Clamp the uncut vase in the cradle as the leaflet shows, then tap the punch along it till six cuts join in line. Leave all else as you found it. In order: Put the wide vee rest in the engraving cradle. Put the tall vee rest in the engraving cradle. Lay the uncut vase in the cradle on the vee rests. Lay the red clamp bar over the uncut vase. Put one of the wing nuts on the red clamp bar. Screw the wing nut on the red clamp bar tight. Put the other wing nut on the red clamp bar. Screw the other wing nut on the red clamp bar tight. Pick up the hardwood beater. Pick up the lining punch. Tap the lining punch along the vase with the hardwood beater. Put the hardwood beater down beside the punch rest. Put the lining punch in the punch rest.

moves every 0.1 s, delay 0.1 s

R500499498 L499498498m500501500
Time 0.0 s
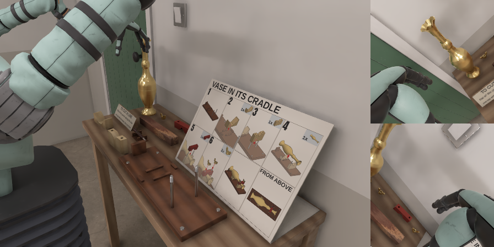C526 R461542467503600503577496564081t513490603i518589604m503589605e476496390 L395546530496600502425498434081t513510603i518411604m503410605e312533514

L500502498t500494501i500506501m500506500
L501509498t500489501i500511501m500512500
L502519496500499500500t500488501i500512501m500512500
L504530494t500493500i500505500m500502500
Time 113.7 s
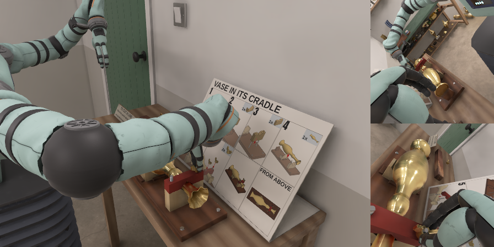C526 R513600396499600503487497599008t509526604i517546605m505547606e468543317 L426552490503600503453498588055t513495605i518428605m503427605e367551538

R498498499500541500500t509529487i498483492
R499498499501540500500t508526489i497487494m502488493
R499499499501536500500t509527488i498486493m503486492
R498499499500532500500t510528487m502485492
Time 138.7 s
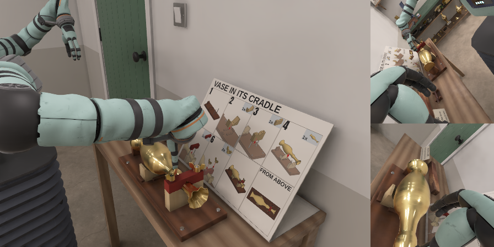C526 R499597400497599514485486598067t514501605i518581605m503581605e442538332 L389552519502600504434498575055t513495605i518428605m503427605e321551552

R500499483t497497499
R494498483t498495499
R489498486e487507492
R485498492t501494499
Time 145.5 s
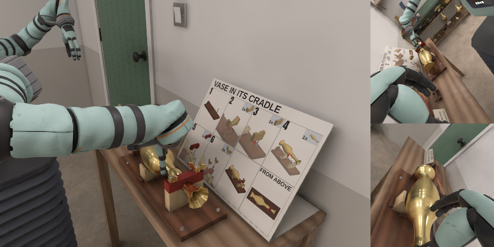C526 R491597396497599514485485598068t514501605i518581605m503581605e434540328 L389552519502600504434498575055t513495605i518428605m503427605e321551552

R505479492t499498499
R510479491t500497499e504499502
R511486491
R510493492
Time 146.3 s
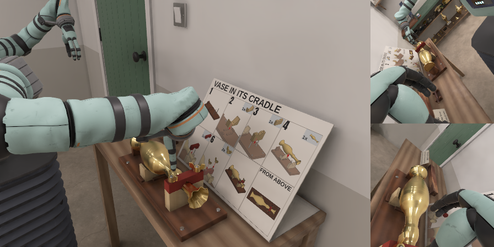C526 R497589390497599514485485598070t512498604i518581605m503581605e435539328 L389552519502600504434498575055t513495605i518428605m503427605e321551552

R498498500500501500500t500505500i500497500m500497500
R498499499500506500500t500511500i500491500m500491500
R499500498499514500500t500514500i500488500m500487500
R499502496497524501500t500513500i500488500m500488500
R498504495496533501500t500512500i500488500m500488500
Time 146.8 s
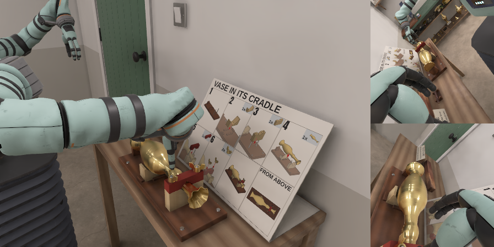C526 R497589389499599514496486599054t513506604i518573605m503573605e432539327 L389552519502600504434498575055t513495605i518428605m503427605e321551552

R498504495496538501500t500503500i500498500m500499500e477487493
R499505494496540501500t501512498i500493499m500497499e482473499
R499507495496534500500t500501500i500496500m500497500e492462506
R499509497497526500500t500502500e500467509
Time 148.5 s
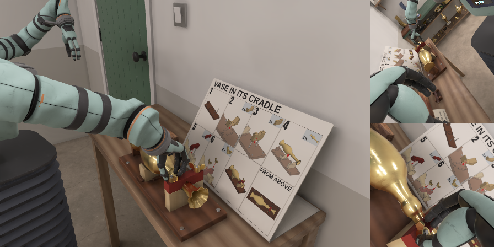C526 R496599382503600503570496571021t513523605i518556605m503556605e425522328 L389552519502600504434498575055t513495605i518428605m503427605e321551552

Rt500499500i500495500m500495500
Ri500495500m500495500
Ri500495500m500495500
Ri500495500m500495500
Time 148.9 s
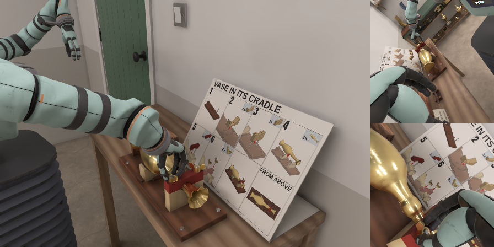C526 R496599382503600503570496571015t513523605i518550605m503550605e425522328 L389552519502600504434498575055t513495605i518428605m503427605e321551552

Ri500494500m500495500
Ri500494500m500495500
Rt500502500m500497500
Rt501513497i499493497m500497498
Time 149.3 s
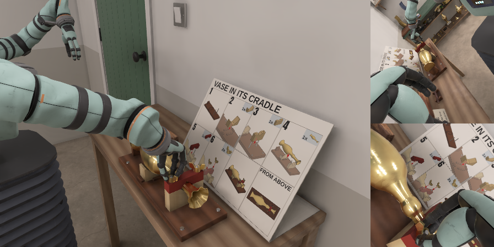C526 R496599382503600503570496571011t513522605i518545606m503545606e425522328 L389552519502600504434498575055t513495605i518428605m503427605e321551552

Rt502524492i499486493m500494496
R499499499500502500500t502527489i498484491m501493495
R500498498500513500500t501520492i498490494m501494496
R499499500500524500500t501522492i495490495m501491496e506479512
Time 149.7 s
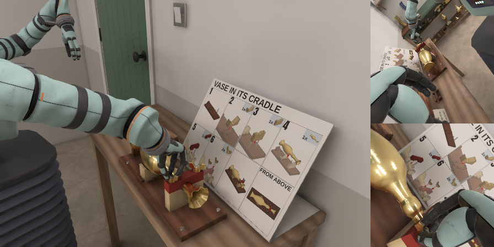C526 R496599381503600503573496568004t514527604i521540604m504545605e425521328 L389552519502600504434498575055t513495605i518428605m503427605e321551552

R498500501500530500500t502524490i496487493m500488494
R499501500500534500500t503521491i497487493m500489495
R500500500501536499500t505521491m501488494
R500500499500537499500t506522490i498487493
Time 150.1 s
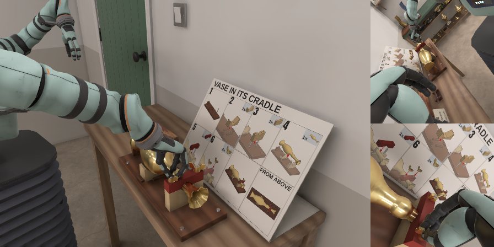C526 R493599381503600501596497527000t509532602i518538603m502547606e427518330 L389552519502600504434498575055t513495605i518428605m503427605e321551552

R500501498500537499500t508523489i498485492m502485493
R499501498500537499500e528506511
R498501499500536500500t509524488i499487493m501483492
R498501499500532500500
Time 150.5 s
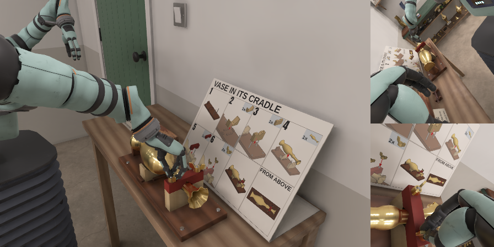C526 R491599380504600499596495471000t507533602i517536603m504549607e435521333 L389552519502600504434498575055t513495605i518428605m503427605e321551552

R497501500500529500500
R497501500500527500500t511524488i499490494m500481490
R496501500500524500500
R496501500500521500500
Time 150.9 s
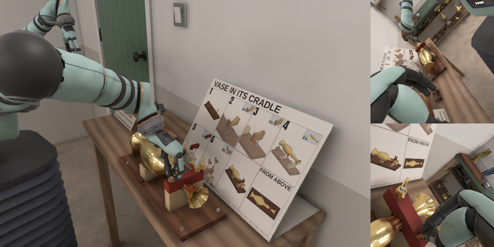C526 R490599381504600497575495434000t506534602i517534602m504550607e446522339 L389552519502600504434498575055t513495605i518428605m503427605e321551552

R495501500500515501500t510523489i499488493m500483492
R495501501500508501500
hold
R495501501
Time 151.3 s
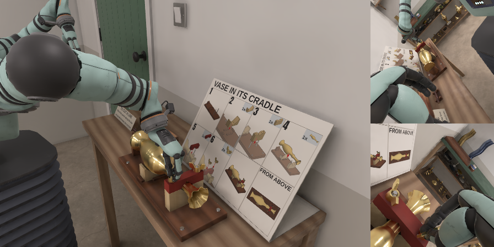C526 R489599382503600496562495422000t506534602i517534602m506550608e450523342 L389552519502600504434498575055t513495605i518428605m503427605e321551552

hold
R496501501500497501500t505512495i499494496m499490496
R496500501500491500500t500499500i500499500m500499500
R495500501501485500500i500501500m500501500
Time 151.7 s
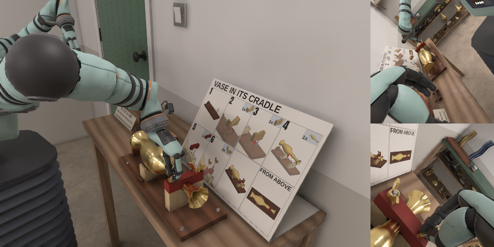C526 R489599382503600496565495424000t506534602i517535602m506551608e450523342 L389552519502600504434498575055t513495605i518428605m503427605e321551552

R496501500501481501500t500498500i499501500m500501500e487500490
R497498500500481501500t500497500i500503500m500501499
R497492500500485500500t500496500i500504500m501502499
R496484499500491500500t502490501i500514500m500508498
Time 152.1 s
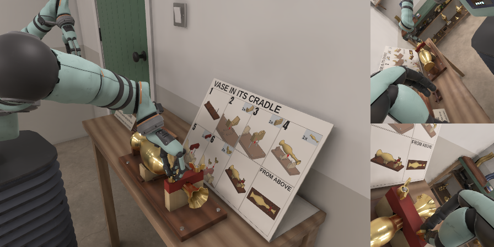C526 R490598381504600498582496443000t506532602i517538604m506553608e445522338 L389552519502600504434498575055t513495605i518428605m503427605e321551552

R496476499t504484502i501524499m499510498
R497476500t505486502i500521498m498509498
R498481501t504491502i500516500m498505499
R499488500i500506502
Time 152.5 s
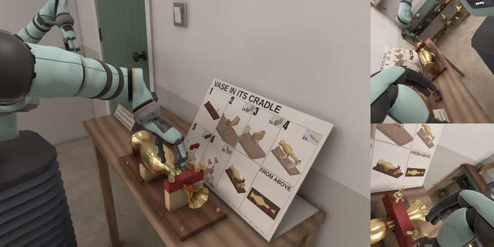C526 R489590381504600498585495448030t510518604i517559603m505562605e439521335 L389552519502600504434498575055t513495605i518428605m503427605e321551552

R500494500m499500500
Rt501500500
hold
hold
B499497500
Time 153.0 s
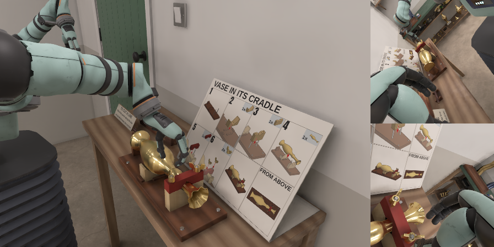C526 R489588381504600498585496448034t512516604i518563606m503563605e438521335 L389552519502600504434498575055t513495605i518428605m503427605e321551552

B495490500
B489479500
B483467500
B479458500
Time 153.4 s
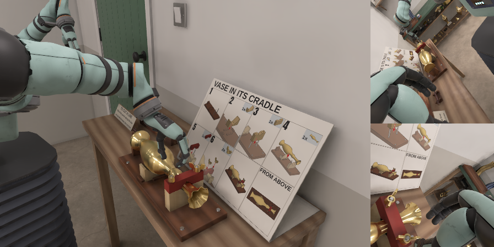C526 R490587378504600497585495448034t512516604i518563606m503563605e440521330 L390552516502600503434499575055t513495605i518428605m503427605e323551547

B475452500
B473447501
B472445501
B473446500
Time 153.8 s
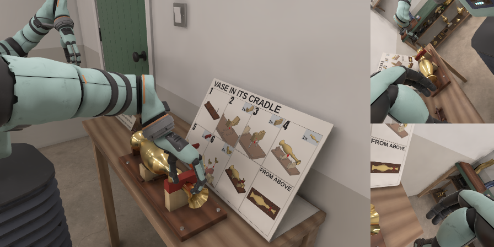C526 R499588354504600498585496448034t512516604i518563606m503563605e448521308 L398552492502600504434498575055t513495605i518428605m503427605e330551525

R499499500 B475450500
B477455500
B481463500
B486473500
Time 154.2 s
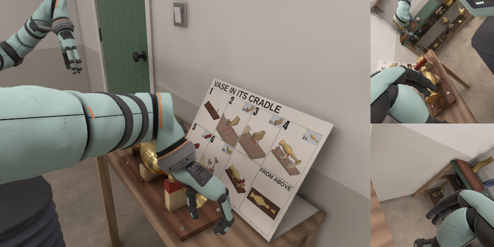C526 R508588330504600498585496448034t512516604i518563606m503563605e457521284 L407552468502600504434498575055t513495605i518428605m503427605e339551501

B492483500
hold
hold
hold
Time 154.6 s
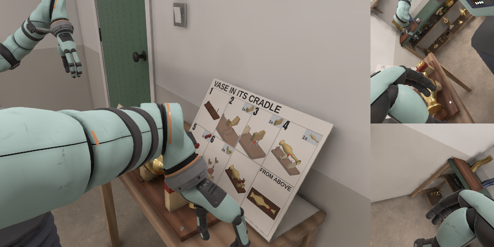C526 R511588321504600498585496448034t512516604i518563606m503563605e460521276 L410552459502600504434498575055t513495605i518428605m503427605e341551493

hold
hold
hold
hold
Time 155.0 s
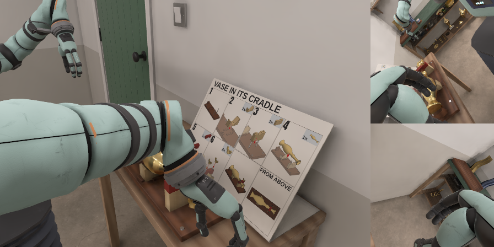C526 R511588322504600498585496448034t512516604i518563606m503563605e460521276 L410552460502600504434498575055t513495605i518428605m503427605e342551493

hold
hold
hold
L503503502500497500500i500499500m500499500
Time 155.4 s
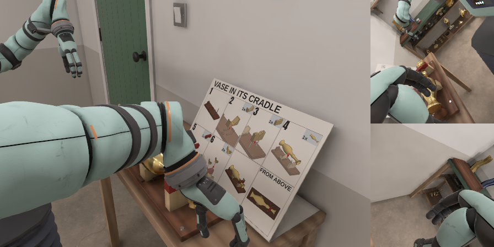C526 R511588322504600498585496448034t512516604i518563606m503563605e460521276 L410552460502600504434498575055t513495605i518428605m503427605e342551493

L509508506500492500500
L516516512500486500500
L523523518500481500500
L530529522500476499500
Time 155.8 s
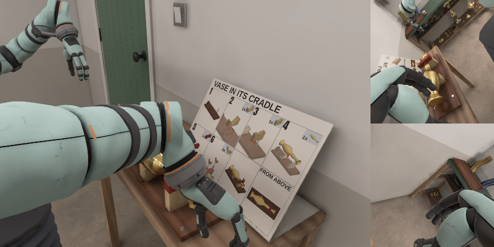C526 R511588322504600498585496448034t512516604i518563606m503563605e460521276 L414556463501600504425498566055t513495605i518427605m503427605e342553493

L534533525501473499500
L536535526501472499500e515524495
L538536526501472499500e519524493
L539537526501472499500e521522492
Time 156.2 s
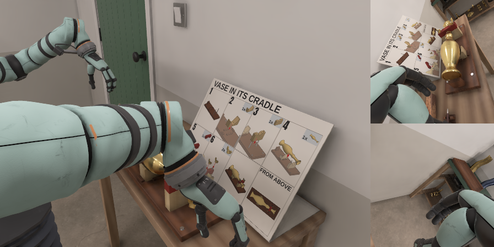C526 R511588322504600498585496448034t512516604i518563606m503563605e460521276 L428571472499600503406498533056t513495605i518427605m503426605e347562492

L538536525501472499500e523520491
L538535525501472499500e526518489
L538534526502472499500
L538534527502471499500
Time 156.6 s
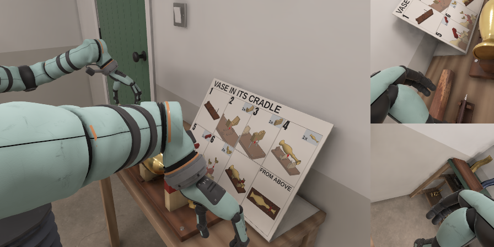C526 R511588322504600498585496448034t512516604i518563606m503563605e460521276 L445588482497600502400497491056t513495605i518427605m503426605e358570488

L538534526502472498500
L534531522502475498500
L528526518502479499500
L519518512502485499500
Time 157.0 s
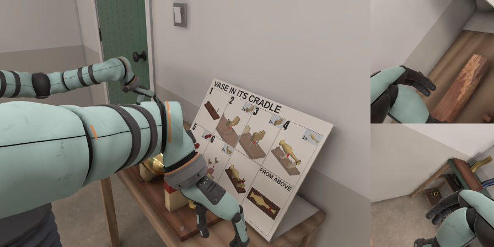C526 R511588322504600498585496448034t512516604i518563606m503563605e460521276 L462603491496600501412497452056t513495605i518427605m503426605e373574480

L511510507502490499500
L505503503
hold
L499499500
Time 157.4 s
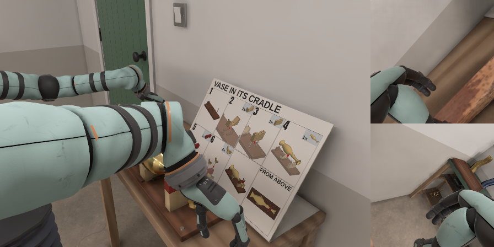C526 R511588322504600498585496448034t512516604i518563606m503563605e460521276 L469609495496600502421498439056t513495605i518427605m503426605e380574475

hold
hold
L498501500
L497505500
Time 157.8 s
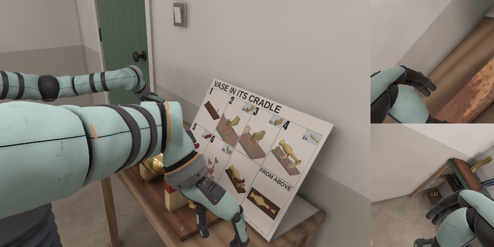C526 R511588322504600498585496448034t512516604i518563606m503563605e460521276 L469609495496600502421498439056t513495605i518427605m503426605e380574475

L497511500500499499500
L496515500
L496516500
L497516500
